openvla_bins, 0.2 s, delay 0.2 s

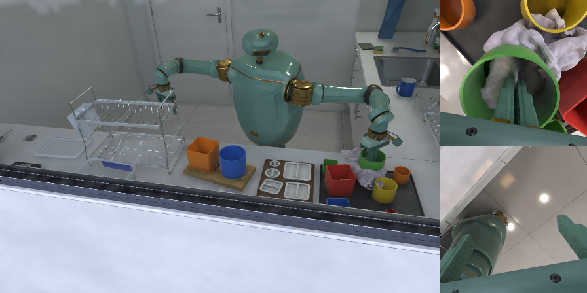R -284 -206 1835, 7 82 57, -71 -36 60, 110. L 624 58 1388, 8 82 57, -90 30 -31, 3. Base. Camera 994, -7 -82 -57

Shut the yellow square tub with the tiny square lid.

128 128 128 128 128 128 255 127 127 129 128 128 128 5 128 128 128
